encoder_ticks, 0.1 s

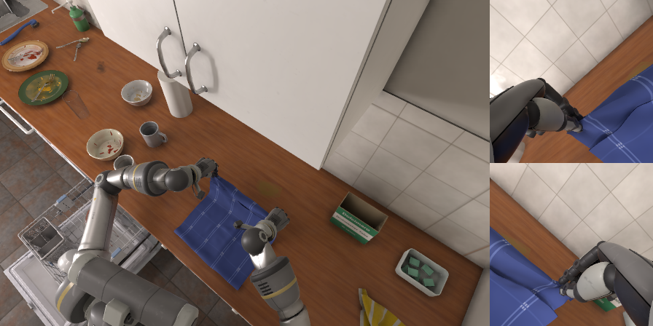R joints 139 44 -76 110 -122 85 -117, 759 -135 149, 24 0 -97, 97 0 24, 0, tips 12 32 105, 20 41 105, 4 41 105, -8 36 47, -18 35 43. L joints 131 44 -66 110 55 -89 59, 760 147 148, 24 0 -97, -97 0 -24, 0, tips 11 -33 106, 19 -41 105, 6 -43 106, -8 -36 47, -18 -36 42. Torso joints 91. Camera 430 -287 1125, 39 33 -86, 63 -78 -2
3629,2553,1184,3296,656,3014,717,0,12,32,105,20,41,105,4,41,105,-8,36,47,-18,35,43,3540,2551,1298,3298,2669,1033,2715,0,11,-33,106,19,-41,105,6,-43,106,-8,-36,47,-18,-36,42,91

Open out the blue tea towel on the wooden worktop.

3665,2580,1210,3381,661,3059,757,0,14,51,98,17,32,101,4,33,101,-9,35,47,-18,35,43,3577,2586,1318,3383,2682,997,2752,0,14,-56,98,17,-32,102,5,-34,101,-9,-35,47,-18,-36,42,92
